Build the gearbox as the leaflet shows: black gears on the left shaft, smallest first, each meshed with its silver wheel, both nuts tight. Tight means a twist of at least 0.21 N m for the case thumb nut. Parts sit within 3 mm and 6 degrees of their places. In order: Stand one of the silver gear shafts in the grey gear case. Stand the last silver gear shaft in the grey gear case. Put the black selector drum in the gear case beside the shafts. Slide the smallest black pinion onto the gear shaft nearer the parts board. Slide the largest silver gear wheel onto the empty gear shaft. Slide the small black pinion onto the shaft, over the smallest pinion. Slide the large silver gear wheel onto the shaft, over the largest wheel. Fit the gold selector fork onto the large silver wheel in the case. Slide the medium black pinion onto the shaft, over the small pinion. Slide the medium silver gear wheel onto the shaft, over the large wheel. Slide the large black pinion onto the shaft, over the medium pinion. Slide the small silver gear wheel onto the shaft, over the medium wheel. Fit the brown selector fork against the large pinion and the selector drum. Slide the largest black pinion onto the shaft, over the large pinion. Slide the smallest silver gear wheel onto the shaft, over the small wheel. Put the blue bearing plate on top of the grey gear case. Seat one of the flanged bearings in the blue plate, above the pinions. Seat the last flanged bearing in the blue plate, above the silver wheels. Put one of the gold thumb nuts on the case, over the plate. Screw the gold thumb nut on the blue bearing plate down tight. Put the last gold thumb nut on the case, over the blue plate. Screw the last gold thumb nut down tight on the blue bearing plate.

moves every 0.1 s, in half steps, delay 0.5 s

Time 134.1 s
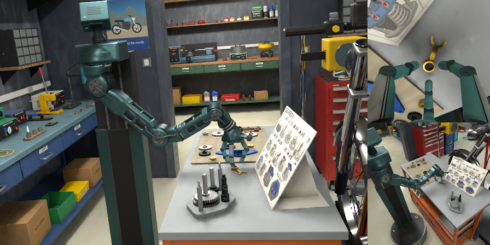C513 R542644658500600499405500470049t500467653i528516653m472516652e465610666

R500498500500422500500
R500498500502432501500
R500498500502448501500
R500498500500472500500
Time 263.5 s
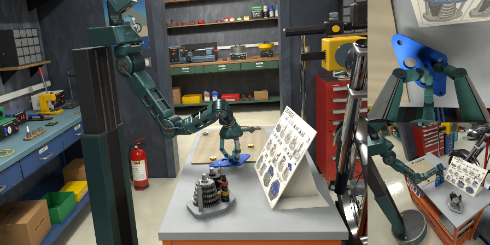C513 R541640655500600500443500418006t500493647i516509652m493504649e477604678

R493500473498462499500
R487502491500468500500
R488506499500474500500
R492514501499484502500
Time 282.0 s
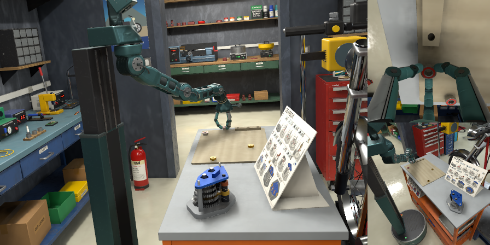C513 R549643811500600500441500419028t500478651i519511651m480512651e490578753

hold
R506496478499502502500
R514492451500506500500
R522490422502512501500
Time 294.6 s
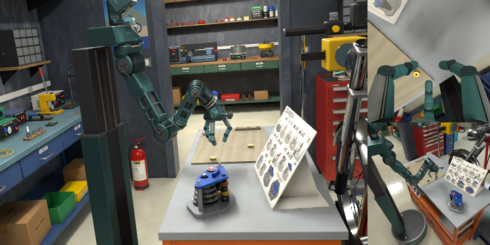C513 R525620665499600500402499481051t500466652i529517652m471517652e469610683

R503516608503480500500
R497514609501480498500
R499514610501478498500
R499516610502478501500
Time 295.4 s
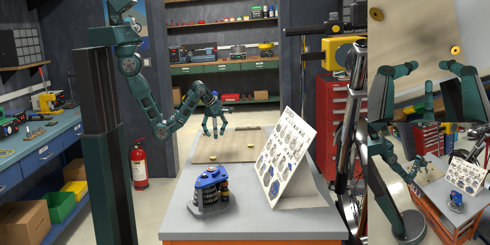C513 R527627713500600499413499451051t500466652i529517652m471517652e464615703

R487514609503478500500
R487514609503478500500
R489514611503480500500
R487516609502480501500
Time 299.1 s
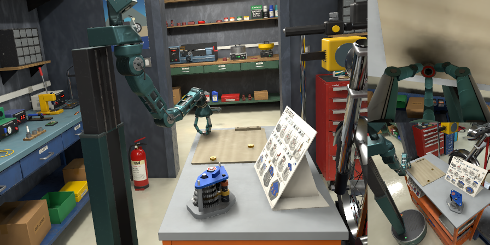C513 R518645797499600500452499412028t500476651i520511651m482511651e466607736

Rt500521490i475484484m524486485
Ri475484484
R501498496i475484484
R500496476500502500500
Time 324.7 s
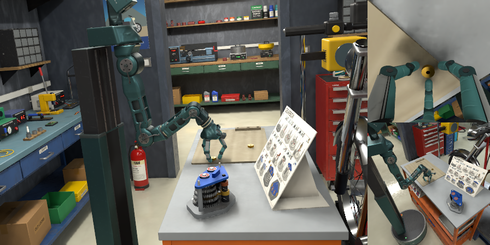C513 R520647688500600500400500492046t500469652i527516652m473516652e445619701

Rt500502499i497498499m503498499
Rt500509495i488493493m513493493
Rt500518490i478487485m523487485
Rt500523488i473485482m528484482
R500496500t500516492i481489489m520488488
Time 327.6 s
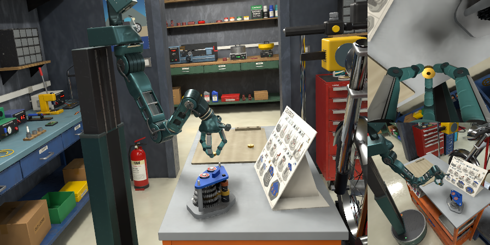C513 R518624632500600501403500476024t500480652i517510651m482510652e466606668

R490484463498494499500t500522488i476485484m526483482
R493490482500496500500t500519490i479487487m523484485
Rt500515493i484490491m518487489
R500500500m518487489
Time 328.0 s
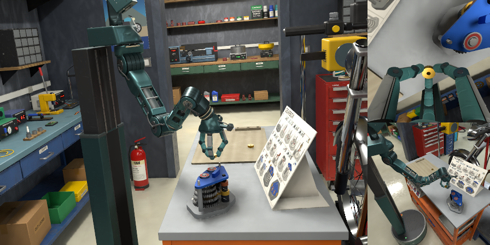C513 R517618610499600501405500470023t500480652i517510651m482510652e469594653

Ri484490491m518487489
R501500498i484490491m518487489
R513500489i484490491m518487489
R525500479i484490491m518487489
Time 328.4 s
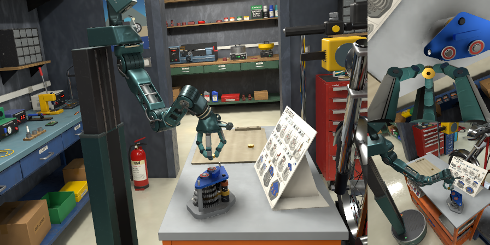C513 R514615601500600501406500466023t500480651i517510651m482510651e469588646

R532502474i484490491m518486489
R532506474t500517492i483489490m519486488
R522508484t500519490i480488488m522484485
R509510494t500521489i477486486m524483483
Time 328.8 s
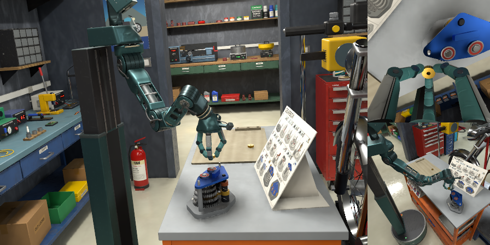C513 R515615600500600501406500466023t500480652i517510651m482510651e469588645

R501512498498500499500t500520490i479487488m523483485
R497514500t500515492i484490491m518486489
R497516500m517486489
R498516499i484490491m517486489
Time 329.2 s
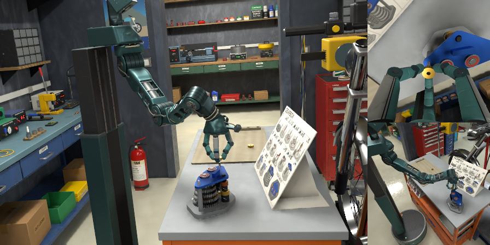C513 R521616595499600501406500465023t500480652i517510651m482510651e473581642

R500510500i484490491m517486489
Rm518486489
Rt500518492i481488490m520484487
Rt500515493i484490491m517486489
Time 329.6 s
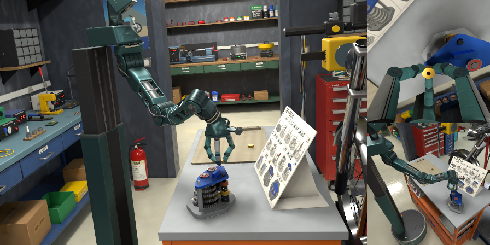C513 R521619595500600500406500465023t500480651i517510651m482510651e473581642

R500502500500502500500t500516492i483489490m519485488
R500502500500512500500t500519491i480487488m521483486
R500502500500524500500t500521489i477486486m524482483
R500502500500532500500t500522488i476485485m525481482
R500500500500534500500i476485485m525481482
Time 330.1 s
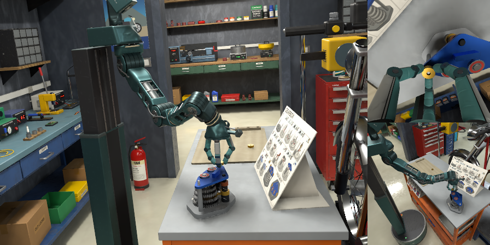C513 R521620595500600500406500465023t500480651i517510651m482510651e473582643

R500500500500530500500i477485485m525481482
R500502500500524500500t500517492i482489490m519485488
R500500500500514500500t500506498i494496497m507495497
Rt500499500i501500500m499500500
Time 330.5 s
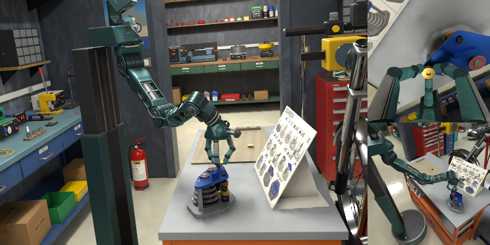C513 R521620595500600500403500477023t500480651i517510651m482510651e472584644

R500500500t500499500
R500500500499498502500t500498500i501501500m499501500
R502494501499490502500i501501500m499501500
R500490503500478500500t500495500i506503500m495503500
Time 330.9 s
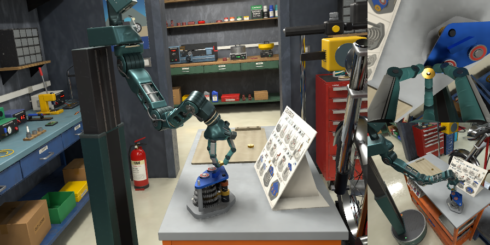C513 R521620595500600500400500497023t500480651i517510651m482510651e471587646

R500490503501468498500t500488500i513507500m490506500
R499494504500464500500t500483500i516509500m486508500
R499498504500462500500t500484501i514508501m486508501
R501502506500462500500t500490500
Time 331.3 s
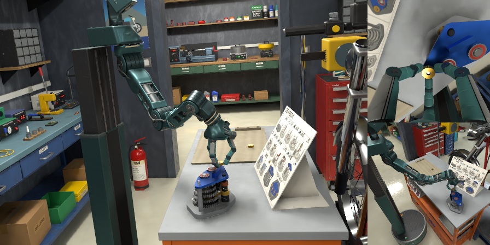C513 R521620595499600500400499496028t500477652i519511652m480512652e472587646

R499508504500468500500
R503510510500478500500t500499500m498501500
R525508540500488500500
R545502567
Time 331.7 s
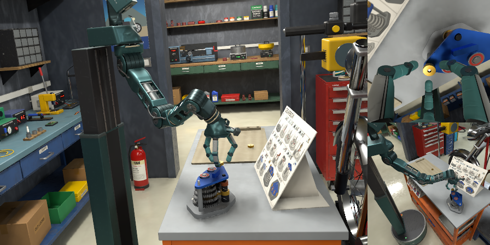C513 R521618595500600500404500473057t500462652i532519652m469518652e472584644

R526500553
R492500521
R469500488
R458500472i498499499
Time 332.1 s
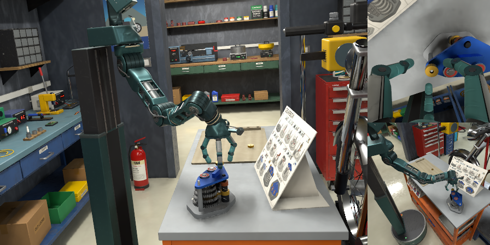C513 R522620597500600500411500454071t500456652i538522653m462522653e473582643

R447500488
R439500515
R448500524i493496499
R471498513502502501500i489493499
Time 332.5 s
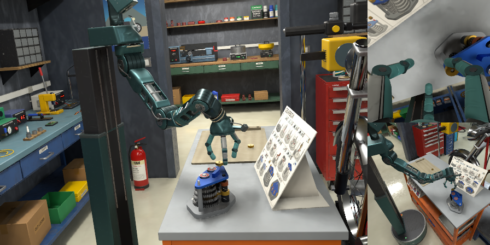C513 R527620606500600499412500452073t500456653i540523653m462522653e475587649

R511500471
R549502436i499499500
R566500474
R563498536i501501501
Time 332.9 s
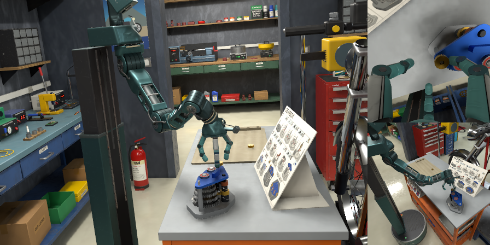C513 R517620605500600499412500452077t500456653i546526653m462522653e471589648

R531498550
R493498530
R471500496
R462504475
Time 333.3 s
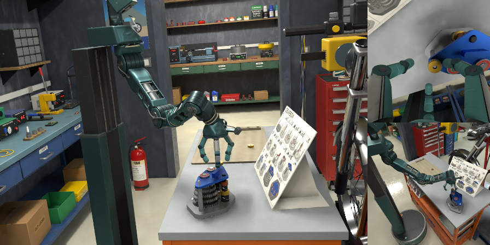C513 R522620599499600500412499453071t500456653i537521652m462522653e472584644

R452504485
R443502513
R450498525i494497499
R467498515i490494499
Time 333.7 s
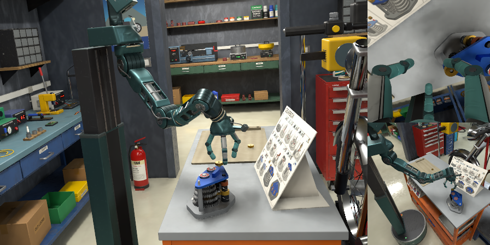C513 R527620606500600499412500452072t500456653i539522653m462522653e476586648

R508500476i491495499
R546502440i498499500
R565502475
R563500539i502501500
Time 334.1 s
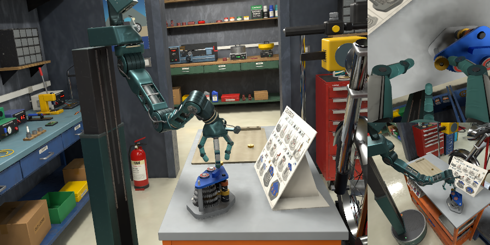C513 R518620604500600500412500452078t500456653i546527653m462522653e471589648

R531498552
R492496529
R470500493
R463504473
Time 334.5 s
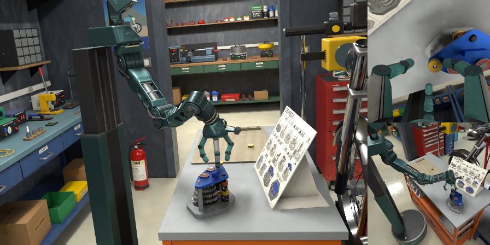C513 R521620599499600500412500453071t500456653i537521652m462522653e472585645

R453506483
R441504509
R445502524
R462498515i490494500
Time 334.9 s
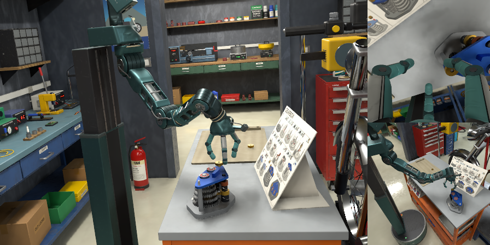C513 R526620607500600499412500452072t500456653i539522652m462522653e475586648

R506498475i490494500
R545502439i497498500
R564504473
R563502536i501501500
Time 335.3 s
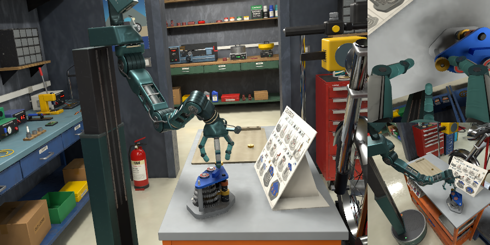C513 R518621604500600499412500452078t500456653i547527653m462522653e471589648

R530498551
R493496527
R470498493
R463502473
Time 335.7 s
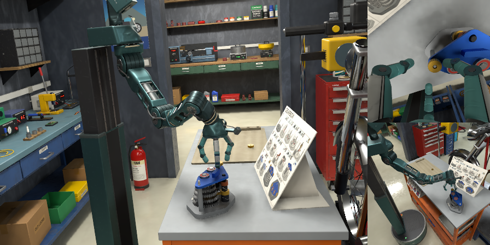C513 R521620599499600500412499453071t500456653i537521653m462522653e472585645

R452502485
R447502516
R452500525i495497499
R468498516i491495499
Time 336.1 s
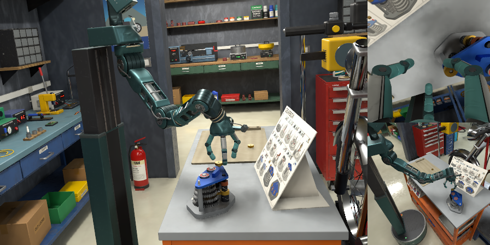C513 R526620606500600499412500452072t500456653i538522653m462522653e475586648

R508500476i492495499
R544502436i498499500
R562502466i501500500
R562500533
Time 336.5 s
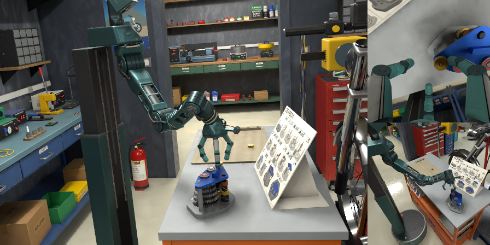C513 R518621604500600500412500452077t500456653i545526653m462522653e471589648

R533498554
R495496534
R470498498
R461500472
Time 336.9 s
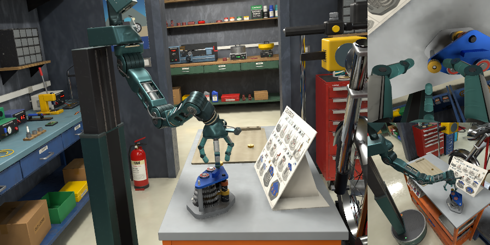C513 R521620598499600500412500453071t500456653i537521652m462522653e472585644

R451502482
R445502514
R453500527
R469500519i492496500
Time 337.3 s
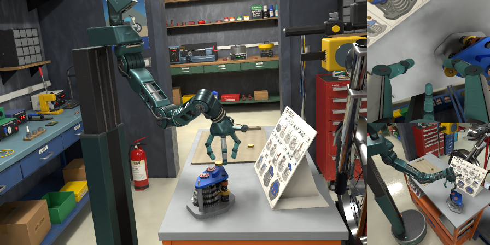C513 R526620606500600499412500452072t500456653i538522652m462522653e475586648

R505502479i493496500
R540504435i498499500
R540502435i501500500
R518500469
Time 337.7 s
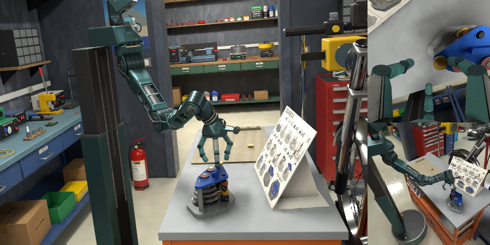C513 R518621604500600500412500452076t500456653i544526653m462522653e471589648

hold
R498496506
hold
hold
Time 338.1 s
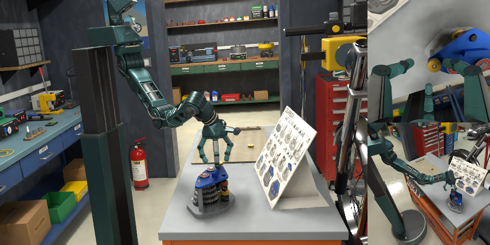C513 R520621598499600500412499453070t500456653i537521652m462522653e471585645

hold
R502504497
hold
hold
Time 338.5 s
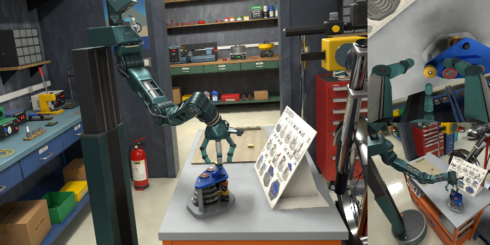C513 R521620596500600500412500453071t500456653i538522653m462522653e473581642

hold
hold
R529500536
R551500566
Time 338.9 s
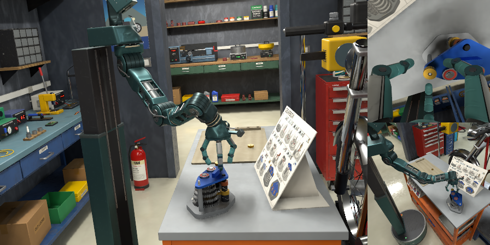C513 R522621596500600500412500453071t500456653i538522653m462522653e473581642

R530500554
R493498520
R469498488
R460500473
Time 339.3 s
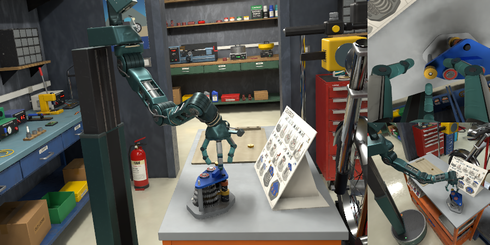C513 R522621596500600500412500453071t500456653i538522653m462522653e473581642

R453502490
R453500520
R461498526i495497499
R475500511i491495499
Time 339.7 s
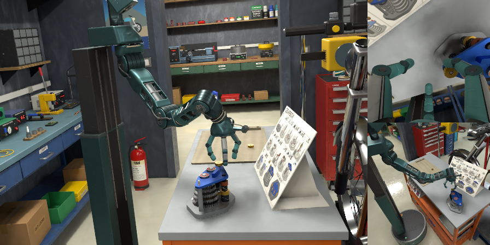C513 R526621605500600499412499452071t500456653i538522653m462522653e475586648

R511502468i491495499
R546504437
R564504480i499499500
R562504540i501501500
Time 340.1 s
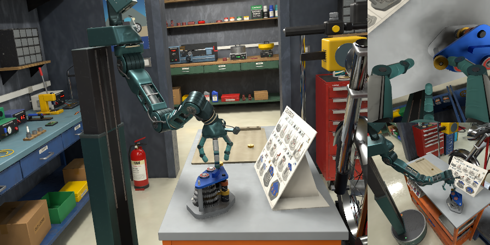C513 R518621604500600500412500452077t500456653i545526653m462522653e471589648

R530500551i502501501
R491498526
R469498492i501501500
R462502475
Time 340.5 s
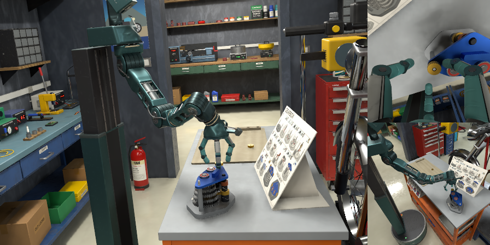C513 R522621598499600500412500453070t500456653i536521652m462522653e472584644

R453502490
R449500520
R456500527
R471500513i491495500
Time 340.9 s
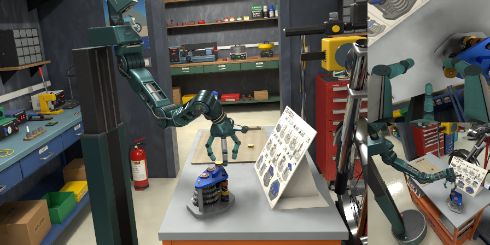C513 R526621606500600499412499452071t500456653i538522653m462522653e475586648

R510500470i492495500
R545502434i497498500
R562504473i500500499
R560502536i502501500
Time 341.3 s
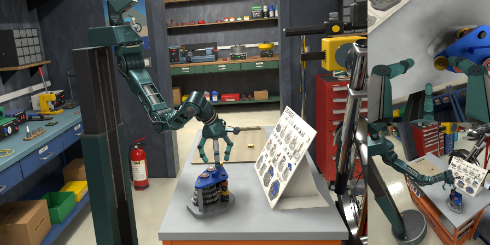C513 R518621604500600499412500452077t500456653i545526653m462522653e471589648

R530502554
R495500531
R471500496
R463504476
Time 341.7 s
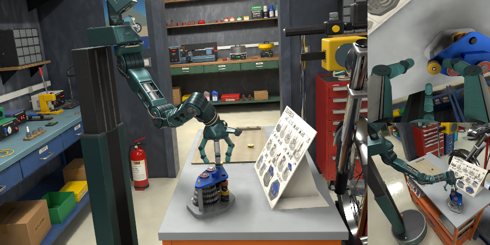C513 R522621598499600500412500453070t500456653i536521652m462522653e472584644

R454504489
R451502519
R457502525i496497500
R471502513i492495500
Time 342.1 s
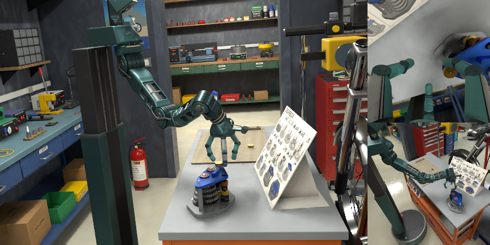C513 R526621605500600499412499452072t500456653i539522653m462522653e475586648

R506504475i492495500
R543504435
R562502466i498499500
R562502533
